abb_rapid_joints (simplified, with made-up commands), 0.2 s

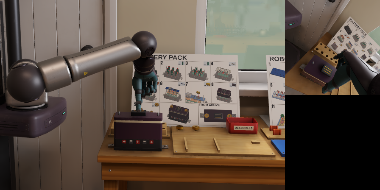R joints 63 83 106 99 -48 86 -58, 453 6 139, 0 0 -100, -15 99 0, 71, tips 15 -12 123, 16 104 124, 6 43 75, -10 40 66, -21 39 59. Torso joints 568. Base. Camera 734 -1326 475, -20 96 -22, 98 20 1
MoveAbsJ [63.3,83.0,106.2,98.7,-48.3,85.5,-58.1], v10, fine, tool0;
g_MoveTo 70.9;
Set_thumb [15.0,-12.1,123.0];
Set_index [15.7,104.2,124.3];
Set_middle [6.0,43.4,74.6];
Set_ring [-9.7,40.4,66.1];
Set_little [-21.4,39.2,59.5];
Set_torso [567.7];
Set_base [0.0,0.0,0.0];

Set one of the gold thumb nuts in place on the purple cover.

MoveAbsJ [59.1,81.9,105.9,96.0,-47.8,85.6,-58.2], v100, fine, tool0;
g_MoveTo 50.4;
Set_thumb [15.0,3.9,124.0];
Set_index [14.7,92.2,125.3];
Set_middle [6.7,43.9,74.1];
Set_ring [-9.8,40.4,66.3];
Set_little [-21.0,39.0,59.5];
Set_base [-0.1,0.0,0.0];
